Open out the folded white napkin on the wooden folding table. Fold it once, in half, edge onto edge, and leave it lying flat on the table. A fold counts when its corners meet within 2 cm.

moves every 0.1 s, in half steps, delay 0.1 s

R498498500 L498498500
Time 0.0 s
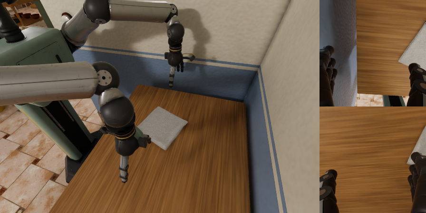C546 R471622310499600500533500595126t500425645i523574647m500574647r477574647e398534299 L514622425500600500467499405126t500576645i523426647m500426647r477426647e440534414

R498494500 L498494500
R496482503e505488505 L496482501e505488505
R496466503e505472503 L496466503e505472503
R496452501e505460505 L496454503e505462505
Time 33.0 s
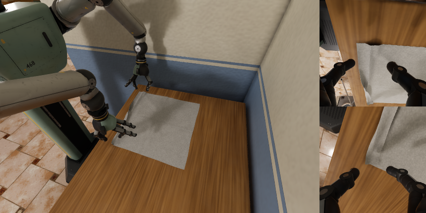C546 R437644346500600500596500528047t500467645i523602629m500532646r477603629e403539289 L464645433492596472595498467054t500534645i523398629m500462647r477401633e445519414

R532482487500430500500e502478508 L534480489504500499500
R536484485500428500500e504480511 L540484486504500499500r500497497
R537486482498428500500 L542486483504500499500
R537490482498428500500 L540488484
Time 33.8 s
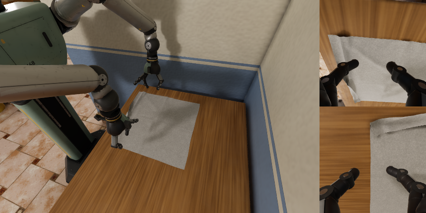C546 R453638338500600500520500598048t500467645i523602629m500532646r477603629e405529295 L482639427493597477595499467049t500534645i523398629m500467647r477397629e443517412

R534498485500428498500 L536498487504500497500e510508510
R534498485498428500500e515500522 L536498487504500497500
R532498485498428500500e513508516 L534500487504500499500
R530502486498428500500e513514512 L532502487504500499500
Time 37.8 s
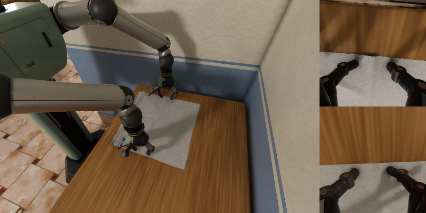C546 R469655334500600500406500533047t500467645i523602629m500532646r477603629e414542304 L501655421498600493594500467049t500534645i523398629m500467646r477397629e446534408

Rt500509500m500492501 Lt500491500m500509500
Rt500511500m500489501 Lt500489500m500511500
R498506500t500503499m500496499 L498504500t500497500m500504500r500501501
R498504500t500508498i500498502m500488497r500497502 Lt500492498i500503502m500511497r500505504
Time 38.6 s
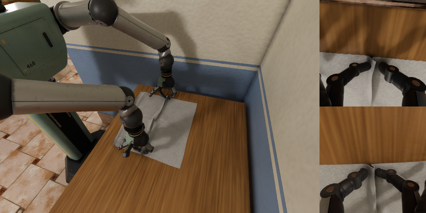C546 R470656334500600500406500533006t500485642i523598633m500509641r477597634e413542304 L501655421498600493594500467007t500516642i523403634m500492641r477403634e446534408

R496502501t500504500i500493505m500499501r500493505 Lt500496500i500507505m500502501r500507505
Rt500500502i500493505m500503503r500493505 L498502500t500499502i500507505m500498503r500507504
R498504500i500493504m500504503r500496503 L498504500t500501502m500496503r500506504
R498506500t500498502i500493504m500504503r500498501 Lt500502502m500496503r500505503
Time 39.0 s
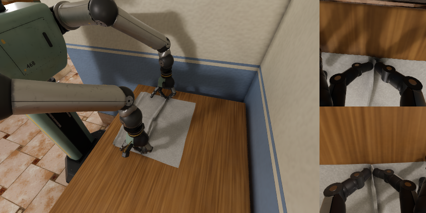C546 R470656334501600500406501533001t500489642i523591638m500507643r477590639e413542304 L501655421498600493594499467001t500512642i523410639m500493642r477412640e446534408

Ri500496502m500504502r500502498 L496506501t500502502i500499499m500496502
R496506501t500497502i500501499m500504502r500505496 Li500496497r500499499
Ri500505497r500503497 Lt500503502m500496502r500495497
Rt500497502i500508496m500505502r500503498 Li500496497r500493495
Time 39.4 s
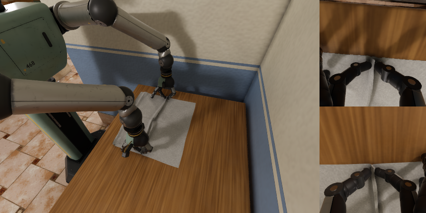C546 R470655334501600500406501533003t500489642i523587640m500509644r477592638e414542304 L501655421498600493594499467003t500512642i523410639m500490644r477414641e446534408

Ri500508495r500503498 Li500496497m500496502r500492495
R496504501i500506496r500505497 Li500496497r500493495
Rt500496502i500505496r500504497 Li500496497r500495496
Ri500506495m500504502r500503497 Lt500504502i500496497m500496502r500497497
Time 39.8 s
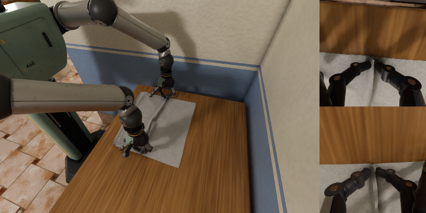C546 R470655334501600500406501533005t500488643i523594637m500511644r477596635e413542304 L501655421498600493594499467004t500512642i523405636m500490644r477405635e446534408

Ri500506495r500502498 Lr500497497
Li500497498r500497498
Rr500502498
Li500499499
Li500498498
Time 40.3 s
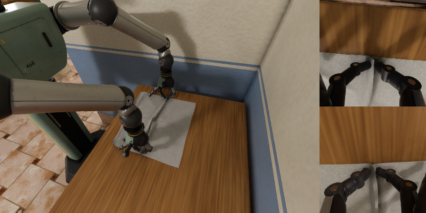C546 R470655334501600500406501533006t500488643i523599633m500511645r477598633e413542304 L501655421498600493594499467004t500512642i523401632m500490644r477401632e446534408

Ri500503497r500501499 L498506500r500499499
R498500500t500495502m500506502r500502499 L498500500500500502500t500506502i500496496m500494502
R498494500500498502500t500490502i500504496m500509502r500502499 L496494501t500510502m500490502r500498498
R496492501t500489502i500503498m500511502r500503498 L496492503t500512502i500497498m500488502r500497498
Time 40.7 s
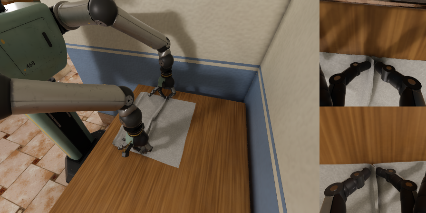C546 R469655334500600500406500533007t500487643i523599633m500512645r477600631e413542304 L501655421498600493594500467006t500513643i523402633m500489645r477400632e446534408

R492494502t500490501 L495494503t500510501
R491494504t500494500i500504496m500505500 L490494502t500506501i500496496
R491496504t500497500m500502500 L490496502i500497497m500498500
Ri500502498 Lr500498498
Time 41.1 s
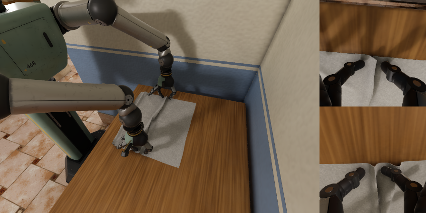C546 R469654335500600500405500532028t500477645i523601631m500522647r477603629e413541303 L500654421497600493594500467028t500524645i523400631m500478647r477398630e446533407

Lr500498498
hold
hold
R498488500500502500500 L496496501500498500500
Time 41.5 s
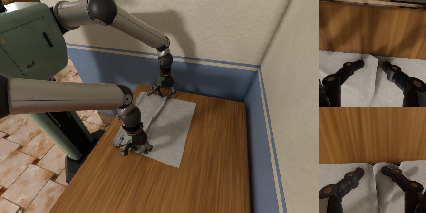C546 R468654335500600500405500532029t500476645i523603629m500523647r477603629e413541303 L500654421497600493594500467030t500525645i523398629m500477647r477399631e446533407

R498478500 L496494501
R498482500
hold
hold
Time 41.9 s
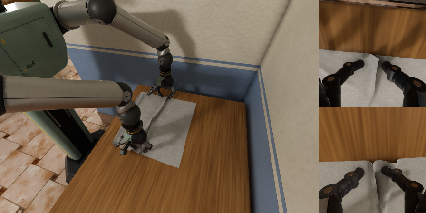C546 R468651335500600500406500533029t500476645i523603629m500523647r477603629e412540303 L500653421497600493595500468030t500525645i523398629m500477647r477399631e445533407

R498498500
hold
hold
R496498501
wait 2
